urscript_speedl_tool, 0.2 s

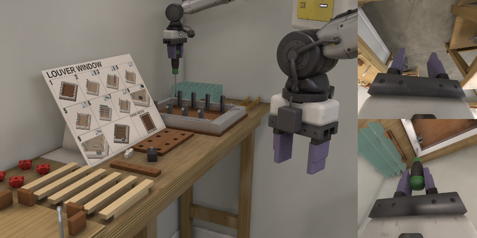R -16 223 1709, 0 100 0, -64 0 -77, 29. L 198 253 626, 0 100 -1, 66 0 -75, 52. Base. Camera 453, 0 28 96, 100 0 0

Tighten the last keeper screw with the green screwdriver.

speedl(in_tool([0.004, 0.003, 0.003, 0.01, -0.01, 0.27]), a=5) # right
rq_move(202) # right
speedl(in_tool([0.000, 0.000, 0.000, 0.00, 0.00, 0.00]), a=5) # left
rq_move(115) # left
set_base([0.000, 0.000, 0.00])
